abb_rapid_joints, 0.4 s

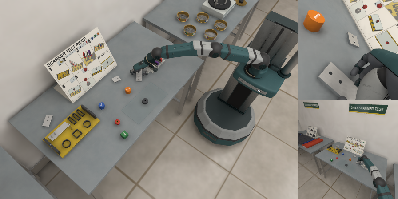R joints 52 69 34 40 0, 565 -617 7, 0 1 -100, 62 -79 -1, 30, tips 16 16 107, 16 79 108, 6 44 74. Torso joints 492. Base. Camera 1357 20 1301, -44 -30 -85, -62 79 5
MoveAbsJ [51.8,69.0,34.4,39.8,0.2], vmax, fine, tool0;
g_MoveTo 30.4;
Set_thumb [16.1,16.0,107.1];
Set_index [15.7,78.7,107.9];
Set_middle [6.1,44.0,73.8];
Set_torso [491.9];
Set_base [0.0,0.0,0.0];

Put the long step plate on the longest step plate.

MoveAbsJ [51.8,69.7,34.3,39.3,0.2], vmax, fine, tool0;
g_MoveTo 30.3;
Set_thumb [16.2,16.0,107.2];
Set_index [15.5,78.6,108.0];
Set_middle [6.2,43.6,73.2];
Set_base [-0.1,0.0,0.0];
